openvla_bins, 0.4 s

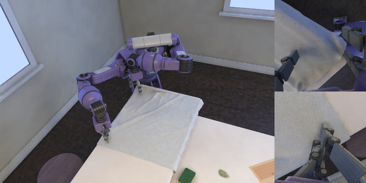R -184 272 1375, 10 74 66, -96 26 -15, 0. L 1 -19 1671, 12 77 62, -36 -55 75, 100. Camera 1111, -10 -74 -66

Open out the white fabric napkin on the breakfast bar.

125 118 119 128 125 129 0 128 122 117 138 126 132 123
